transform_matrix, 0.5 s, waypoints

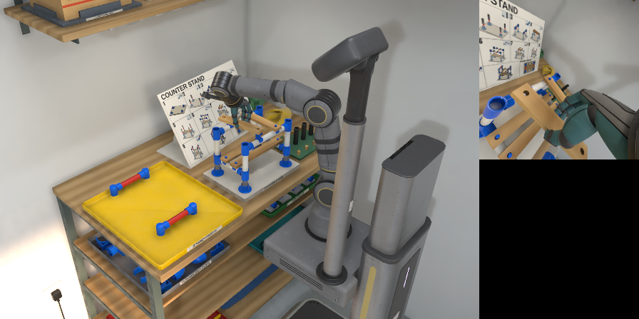R 443 -2 255, -1 -1 -100, 13 -99 1, 27, tips 13 19 104, 18 58 105, 3 59 105. Base. Camera -541 1062 1097, 56 -60 -57, -73 -68 0
matrix: 0.992 0.129 -0.008 0.443 0.128 -0.992 -0.007 -0.002 -0.009 0.006 -1.000 0.255; gripper: 0.027; thumb: 0.013 0.019 0.104; index: 0.018 0.058 0.105; middle: 0.003 0.059 0.105
base: 0.000 0.000 0.000

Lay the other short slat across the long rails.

matrix: 1.000 -0.028 -0.009 0.456 -0.028 -1.000 -0.007 -0.036 -0.009 0.007 -1.000 0.238; gripper: 0.012; thumb: 0.014 0.036 0.100; index: 0.018 0.047 0.102; middle: 0.003 0.053 0.103
